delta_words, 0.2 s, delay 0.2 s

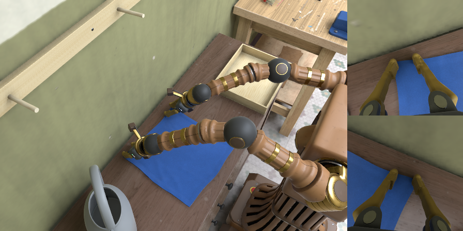R 11 1082 836, -55 80 24, 41 0 91, 36. L -144 1081 633, -48 80 36, 59 0 81, 36. Camera 1106, 2 80 60, 100 -2 0

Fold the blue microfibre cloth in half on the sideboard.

R down 4 near 1 tipaway 0 L right 1 down 5 tipaway 0
